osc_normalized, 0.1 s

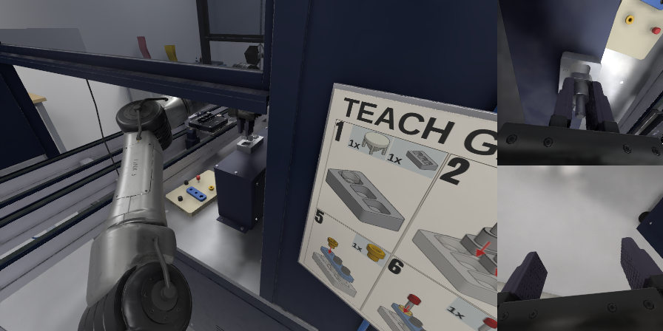R 221 -130 629, 0 0 -100, 0 100 0, 94. L 220 790 1070, 0 0 -100, -81 59 0, 18. Base. Head 85 33. Camera 168 89 1377, 7 84 -54, 100 -9 0

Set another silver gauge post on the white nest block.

[0.000, 0.000, 0.000, 0.000, 0.000, 0.000, -1.00, 0.000, 0.000, -0.017, 0.000, 0.000, 0.000, 0.99, 0.000, 0.000, 0.000, 0.000, 0.000]
